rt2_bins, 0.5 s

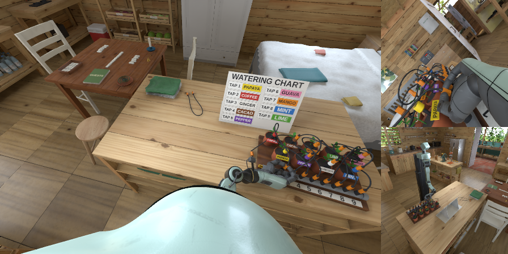R 494 -346 903, 79 -60 -9, -61 -79 0, 1, tips 22 41 128, 26 68 130, 8 54 76, -14 51 68. Base. Camera 102 18 1575, 59 15 -79, 25 -97 0

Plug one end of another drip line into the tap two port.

0 127 128 125 128 128 128 255 128 128 128 128 128 128 128 128 128 128 128 128 128 128 128
